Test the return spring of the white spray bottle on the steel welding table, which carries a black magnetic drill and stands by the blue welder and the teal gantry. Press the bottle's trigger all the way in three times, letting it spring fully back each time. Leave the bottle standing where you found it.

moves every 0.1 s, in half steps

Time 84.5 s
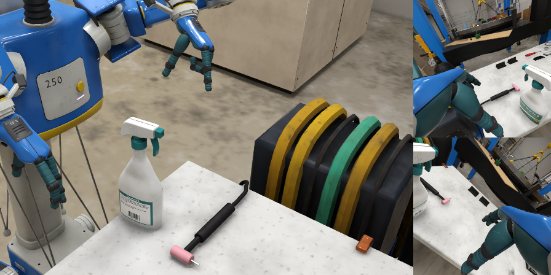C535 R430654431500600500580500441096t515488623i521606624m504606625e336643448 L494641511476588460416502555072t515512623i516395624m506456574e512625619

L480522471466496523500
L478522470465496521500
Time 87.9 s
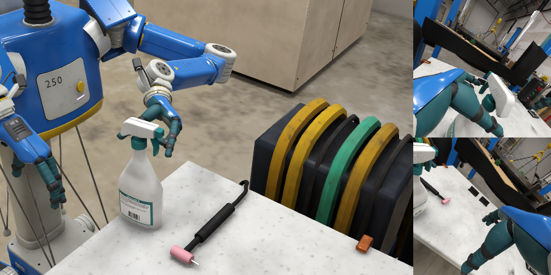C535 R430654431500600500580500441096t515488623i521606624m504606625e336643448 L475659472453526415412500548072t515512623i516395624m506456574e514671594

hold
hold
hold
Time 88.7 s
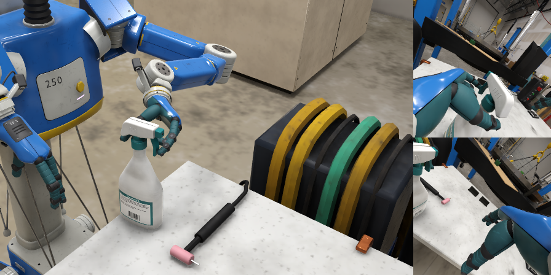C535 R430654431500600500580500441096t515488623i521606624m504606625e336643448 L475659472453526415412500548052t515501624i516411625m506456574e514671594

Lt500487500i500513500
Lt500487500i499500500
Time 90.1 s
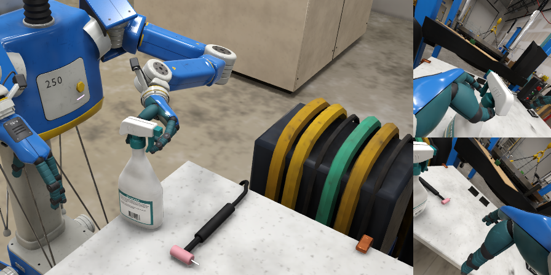C535 R430654431500600500580500441096t515488623i521606624m504606625e336643448 L473659473453526415412499548026t516482624i515425625m506456566e513672594

hold
hold
Lt501472493i503528492m500499498
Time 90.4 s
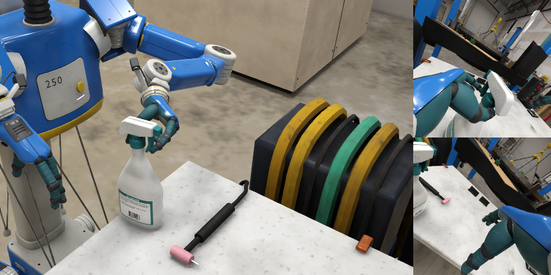C535 R430654431500600500580500441096t515488623i521606624m504606625e336643448 L473659473453526415412499548026t516482624i515425625m506456564e513672594

L499494504
L499492504e502492500
Le502492500
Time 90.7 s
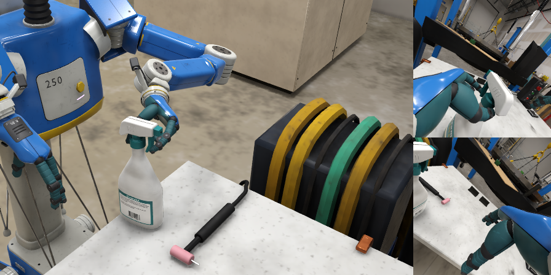C535 R430654431500600500580500441096t515488623i521606624m504606625e336643448 L473659473453526415412499548027t515482624i514425625m506455563e513671594

hold
hold
L501494504t501486498i502515498
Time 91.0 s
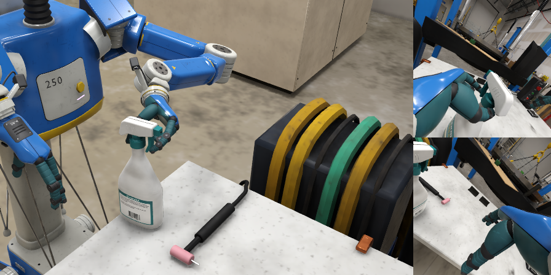C535 R430654431500600500580500441096t515488623i521606624m504606625e336643448 L473659473453526415412499548027t515482624i514425625m506455563e514671594

L504494501t501500500i500501500
L508494500t500502500i500498500
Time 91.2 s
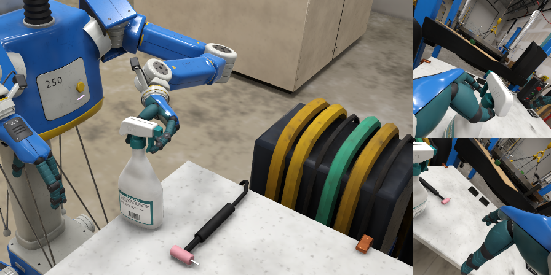C535 R430654431500600500580500441096t515488623i521606624m504606625e336643448 L473659473453526415412499548029t515483624i514424625m506455563e514671594

L506496501t500503500i500496500
L502498502t501506500i501495500m500501503
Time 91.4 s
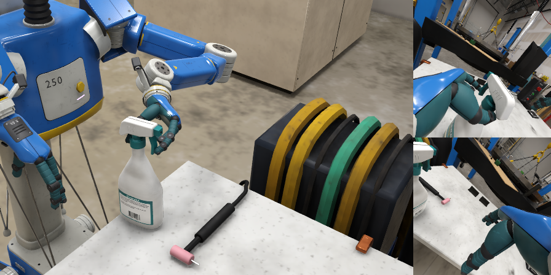C535 R430654431500600500580500441096t515488623i521606624m504606625e336643448 L474658472453525415412500548038t514489624i513417625m506455563e514671594

Lt502517499i502484499m500501507
Lt502519499i503483499m500501509
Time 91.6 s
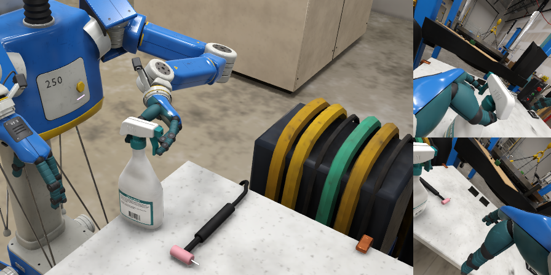C535 R430654431500600500580500441096t515488623i521606624m504606625e336643448 L475659472453525415412500548044t515493624i514412625m506456565e514671594

Lt501511500i503484499m500501507
Lt500502500i501497500m500500505
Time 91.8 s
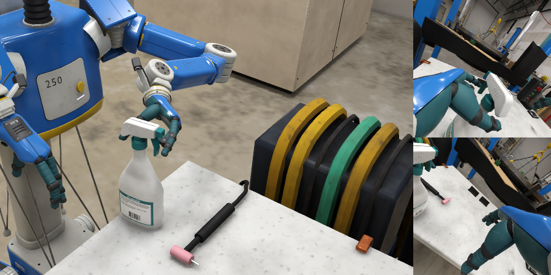C535 R430654431500600500580500441096t515488623i521606624m504606625e336643448 L474658472453525415412500548063t516506624i516399625m506457571e514671594

Li499504501
Li499507501
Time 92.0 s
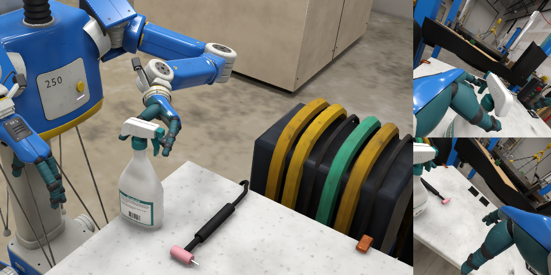C535 R430654431500600500580500441096t515488623i521606624m504606625e336643448 L474659472453525415412500548060t515504624i516400625m506457573e514671594

L501500504t500499500m500500501
hold
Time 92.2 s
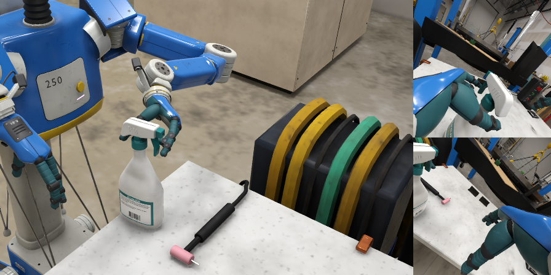C535 R430654431500600500580500441096t515488623i521606624m504606625e336643448 L474659472453525415412500548058t515503624i515404626m506457574e514671594

L500498502
L500496502
hold
